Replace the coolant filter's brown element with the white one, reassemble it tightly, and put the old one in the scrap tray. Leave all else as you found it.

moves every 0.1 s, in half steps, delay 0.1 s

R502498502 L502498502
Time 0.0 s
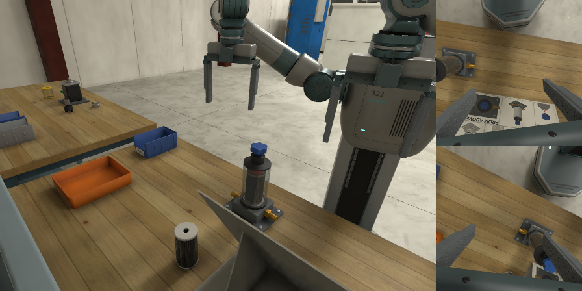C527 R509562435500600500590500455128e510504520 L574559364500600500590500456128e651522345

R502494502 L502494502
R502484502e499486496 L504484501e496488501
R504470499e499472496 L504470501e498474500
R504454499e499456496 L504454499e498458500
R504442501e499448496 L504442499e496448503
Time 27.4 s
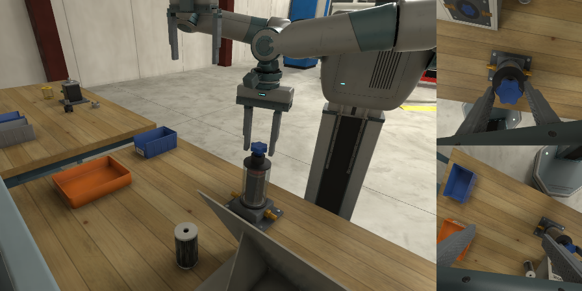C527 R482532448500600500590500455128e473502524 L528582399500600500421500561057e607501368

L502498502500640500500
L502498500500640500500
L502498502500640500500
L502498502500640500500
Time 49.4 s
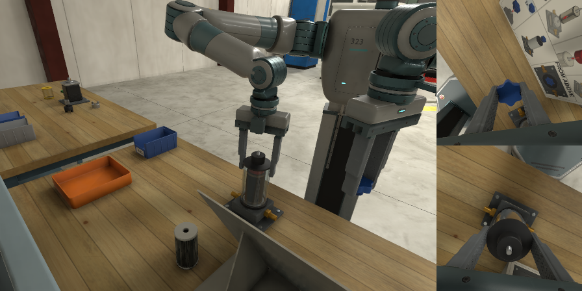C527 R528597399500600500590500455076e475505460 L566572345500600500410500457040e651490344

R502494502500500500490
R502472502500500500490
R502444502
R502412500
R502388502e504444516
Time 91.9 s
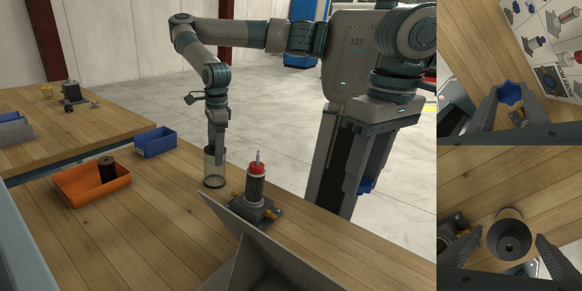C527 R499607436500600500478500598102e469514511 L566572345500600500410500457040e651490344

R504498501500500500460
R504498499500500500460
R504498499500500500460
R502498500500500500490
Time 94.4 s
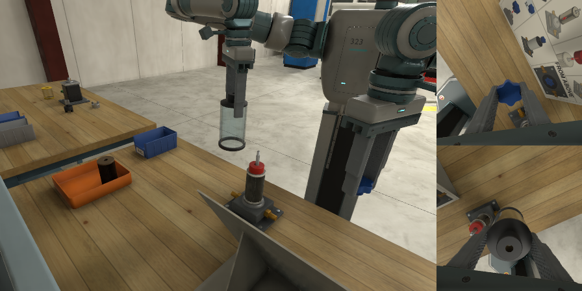C527 R515558417500600501478499598075e472489490 L566572345500600500410500457040e651490344

R576436411
R575456413
R559486433
R540510456
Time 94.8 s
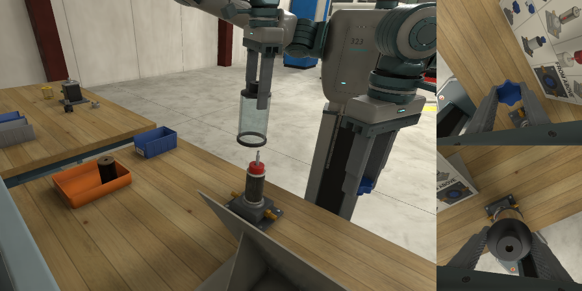C527 R527549402500600501478499598075e478479471 L566572345500600500410500457040e650490344

R520516481
hold
hold
R504498501
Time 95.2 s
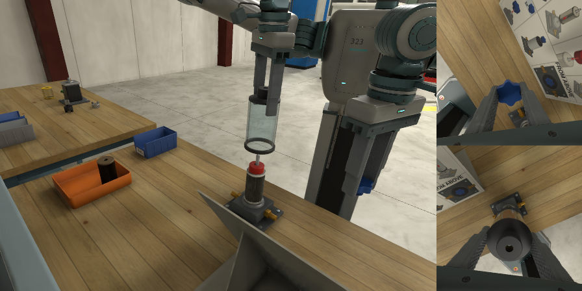C527 R529552399500600500478500598075e479480468 L566572345500600500410500457040e650490344

hold
hold
hold
R500524500
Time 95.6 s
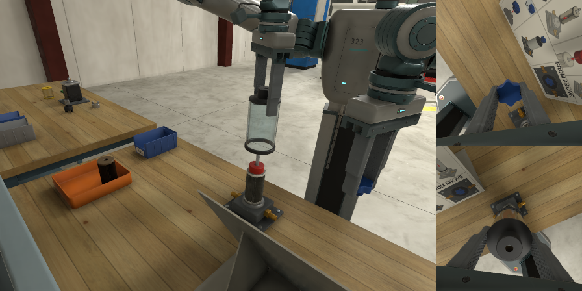C527 R529552399500600500478500598075e479480468 L566572345500600500410500457040e650490344

R498554500
R498586502e490540487
R501600504e490546483
R503610504e489552479
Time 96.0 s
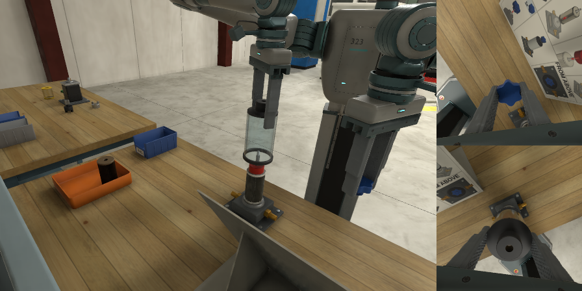C527 R528565399500600500478500598075e477485466 L566572345500600500410500457040e650490344

R505610503e491556477
R504604501e493554477
R504592501e495550478
R502570502e496538482
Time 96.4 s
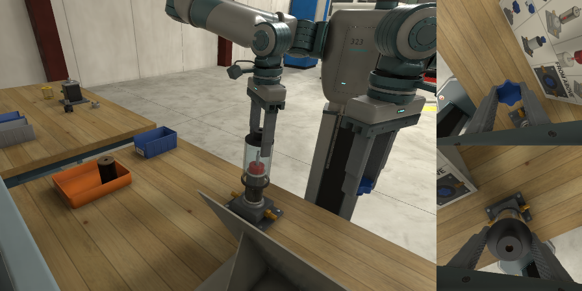C527 R528583399500600500478500598075e476494463 L566572345500600500410500457040e650490344

R502554502e498530486
R502542502
R504540501
R502536502
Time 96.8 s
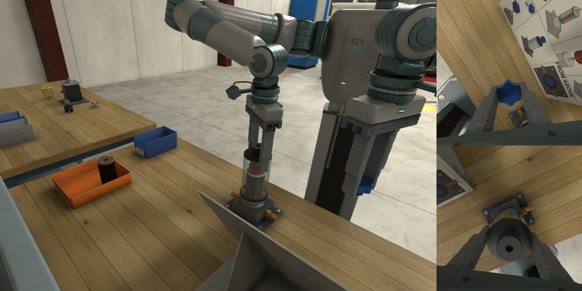C527 R528592399500600500478500598075e476499461 L566572345500600500410500457040e650490344

R502534502
R502524502
R502512502498500500527
hold
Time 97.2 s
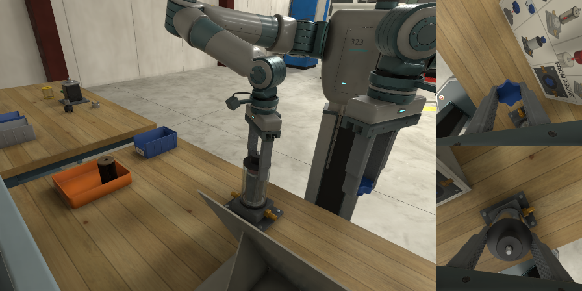C527 R528597399500600500478500598091e475502460 L566572345500600500410500457040e650490344

R502500502500500500500
hold
hold
hold
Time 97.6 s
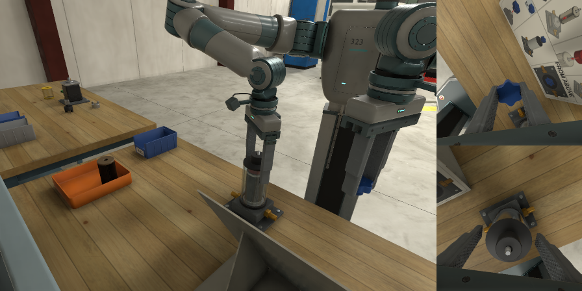C527 R528598399500600500478500598102e475502460 L566572345500600500410500457040e650490344

R502466502
R500434502 L501498506
R495410505e501454522 L487500526500496500500
R483406510e499452535 L469502551500492500500
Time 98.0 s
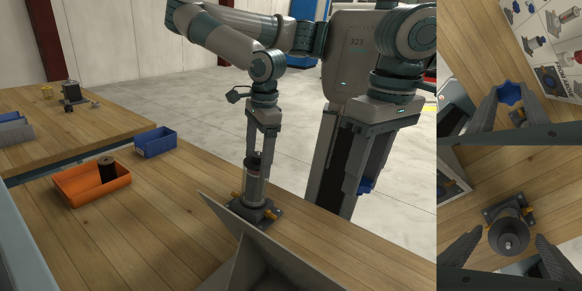C527 R528589399500600500478500598102e475498462 L565572346500600500410500456040e650490345

R451418525e489466562 L450504576500486500500
R421432539e480486590 L436508594500484500500
R394450551e475504609 L432508602500482500500
R385464557e477514612 L430510607500482502500
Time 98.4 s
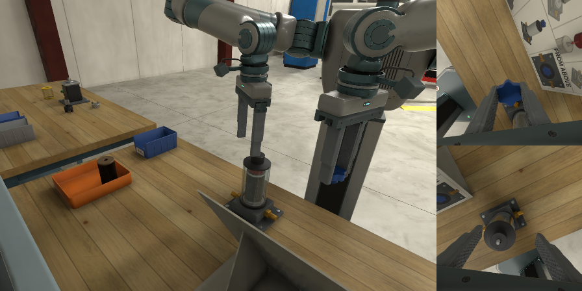C527 R516577405500600500478501598102e472494477 L556573361501600500414500449040e638489350

R381476559e481522608 L430508605500482502500
R383482557e486526601 L432508602500482502500
R381488557e491530594 L432508602500482502500
R381492559e494530590 L430508603500484500500
